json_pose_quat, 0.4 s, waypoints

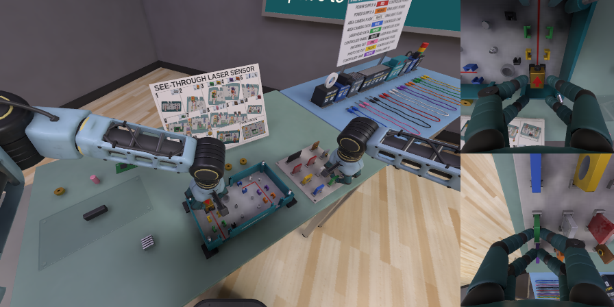R 500 -372 49, 17 -29 -94, 87 50 0, 3, tips 19 -10 131, 19 9 131, -19 6 130, -19 -6 130. L 404 69 66, 18 12 -98, -51 86 2, 26, tips 18 22 130, 19 -21 130, -19 -21 130, -19 21 130. Base. Head 0 47. Camera 133 -1 549, 68 0 -73, 0 -100 0
{"right": {"position": [0.500, -0.372, 0.049], "rotation": [0.147, 0.492, 0.854, -0.086], "gripper": 0.003, "thumb": [0.019, -0.010, 0.131], "index": [0.019, 0.009, 0.131], "middle": [-0.019, 0.006, 0.130], "ring": [-0.019, -0.006, 0.130]}, "left": {"position": [0.404, 0.069, 0.066], "rotation": [0.102, -0.265, 0.958, 0.036], "gripper": 0.026, "thumb": [0.018, 0.022, 0.130], "index": [0.019, -0.021, 0.130], "middle": [-0.019, -0.021, 0.130], "ring": [-0.019, 0.021, 0.130]}, "base": [0.000, 0.000, 0.000], "head": [0.001, 0.820]}

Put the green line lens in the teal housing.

{"right": {"position": [0.500, -0.372, 0.056], "gripper": 0.000, "thumb": [0.019, 0.004, 0.124], "index": [0.019, -0.012, 0.120], "middle": [-0.019, -0.013, 0.120], "ring": [-0.019, 0.013, 0.120]}, "left": {"position": [0.404, 0.069, 0.067], "rotation": [0.102, -0.265, 0.958, 0.037], "gripper": 0.032, "thumb": [0.018, 0.024, 0.131], "index": [0.019, -0.024, 0.131], "middle": [-0.019, -0.024, 0.131], "ring": [-0.019, 0.024, 0.131]}, "head": [0.002, 0.820]}
